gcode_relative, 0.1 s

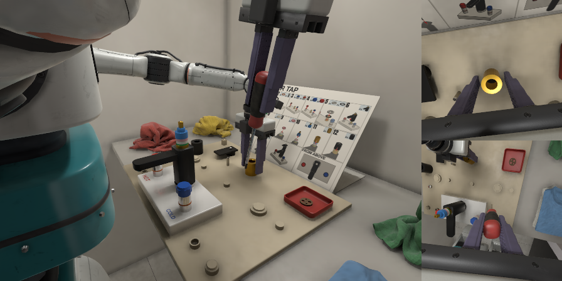R 395 -112 303, 0 21 -98, 0 -98 -21, 29. L 565 81 39, 0 0 -100, 0 -100 0, 56. Base. Camera 117 -397 382, 49 79 -36, 85 -53 -2

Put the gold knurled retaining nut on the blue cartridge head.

T1 G91 G1 X0.0 Y0.0 Z0.0 A0.0 B0.0 C0.0 S0.3
T2 G91 G1 X0.0 Y0.0 Z-0.4 A0.0 B0.0 C0.0 S18.6
